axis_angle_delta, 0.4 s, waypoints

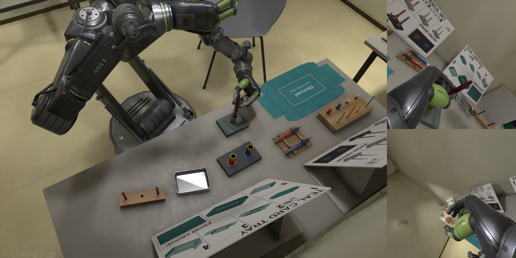R 412 -102 1267, 0 100 1, 100 0 0, 29, tips 15 25 124, 24 68 125, 6 69 125, -10 40 66, -21 39 60. L 491 -43 866, 1 -100 -7, -100 -1 2, 2, tips 15 -34 124, 16 -58 126, 6 -45 64, -10 -42 57, -21 -41 52. Base. Camera 714 -633 1640, -31 45 -84, 80 60 3

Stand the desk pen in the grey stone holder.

right position: 0.0 0.0 0.0; rotation: -0.65 -0.76 0.00 0.1; gripper: 2.9; thumb: 0.0 0.0 0.0; index: 0.0 0.1 0.0; middle: 0.0 0.1 0.0; ring: 0.0 0.0 0.0; little: 0.0 0.0 0.0
left position: 0.0 0.0 -0.3; gripper: 0.0; thumb: 0.0 -0.8 -0.2; index: 0.1 0.8 -0.2; middle: 0.0 0.0 0.0; ring: 0.0 0.1 0.1; little: 0.0 0.0 0.0
base: 0.0 0.0 0.0
